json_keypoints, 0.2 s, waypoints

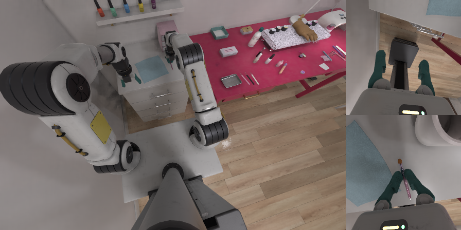R 638 -172 45, 18 0 -98, 0 -100 0, 4. L 433 99 151, 0 0 -100, 0 -100 0, 72. Camera -3 -15 675, 35 -10 -93, -26 -96 0
{"right": {"points": [616.0, -171.5, 162.8, 638.2, -159.8, 44.8, 638.1, -184.0, 44.9]}, "left": {"points": [433.7, 99.2, 270.8, 433.5, 53.3, 150.8, 433.5, 145.3, 150.8]}}

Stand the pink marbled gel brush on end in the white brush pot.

{"right": {"points": [615.7, -171.2, 164.7, 638.1, -161.7, 46.8, 638.1, -181.7, 46.9]}, "left": {"points": [433.5, 99.1, 270.8, 433.3, 53.1, 150.8, 433.4, 145.1, 150.9]}}
